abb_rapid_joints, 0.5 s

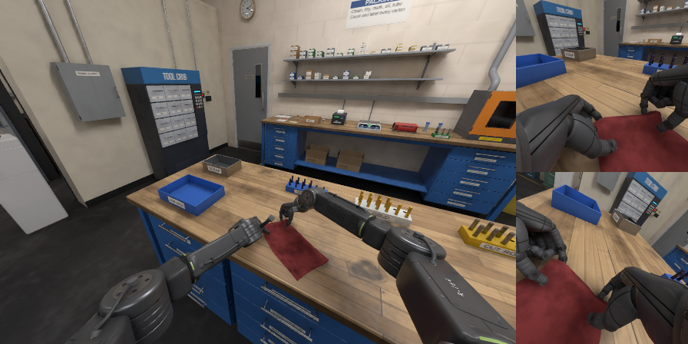R joints 66 44 -69 62 84 -49 1, 660 -286 893, -7 19 -98, 97 24 -3, 16, tips 14 20 105, 13 59 106, 5 37 63, -8 34 56, -18 33 49. L joints 68 -9 -86 49 31 -42 105, 639 -192 892, 13 -61 -78, -97 -23 2, 16, tips 14 -21 105, 13 -62 106, 5 -36 62, -8 -34 55, -18 -33 50. Torso joints 732. Camera 141 -26 1431, 86 -23 -46, -26 -97 0
T_ROB_R: MoveAbsJ [65.6,43.9,-69.1,61.6,84.4,-49.0,0.7], vmax, fine, tool0;
T_ROB_R: g_MoveTo 15.7;
T_ROB_R: Set_thumb [13.6,19.7,105.1];
T_ROB_R: Set_index [12.6,59.2,106.1];
T_ROB_R: Set_middle [5.1,36.9,62.7];
T_ROB_R: Set_ring [-8.0,33.8,55.7];
T_ROB_R: Set_little [-18.0,33.3,49.5];
T_ROB_L: MoveAbsJ [67.7,-8.7,-85.9,49.3,30.8,-41.6,105.5], vmax, fine, tool0;
T_ROB_L: g_MoveTo 15.7;
T_ROB_L: Set_thumb [14.4,-21.1,105.1];
T_ROB_L: Set_index [13.4,-62.5,105.9];
T_ROB_L: Set_middle [5.4,-36.4,62.2];
T_ROB_L: Set_ring [-8.4,-33.9,55.5];
T_ROB_L: Set_little [-17.9,-32.6,50.1];
Set_torso [731.8];

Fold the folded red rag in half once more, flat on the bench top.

T_ROB_R: MoveAbsJ [65.0,44.9,-69.1,63.1,84.2,-48.8,1.3], vmax, fine, tool0;
T_ROB_R: g_MoveTo 0.0;
T_ROB_R: Set_thumb [12.4,27.2,104.6];
T_ROB_R: Set_index [13.6,48.1,105.0];
T_ROB_R: Set_middle [5.1,36.9,62.8];
T_ROB_R: Set_ring [-8.0,33.8,55.8];
T_ROB_R: Set_little [-17.8,33.3,48.7];
T_ROB_L: MoveAbsJ [67.3,-8.3,-86.0,50.7,30.0,-42.5,106.4], vmax, fine, tool0;
T_ROB_L: g_MoveTo 4.6;
T_ROB_L: Set_thumb [12.9,-28.1,104.4];
T_ROB_L: Set_index [12.7,-52.6,105.1];
T_ROB_L: Set_middle [5.4,-36.7,62.1];
T_ROB_L: Set_ring [-8.5,-34.0,55.4];
T_ROB_L: Set_little [-17.2,-32.8,50.4];
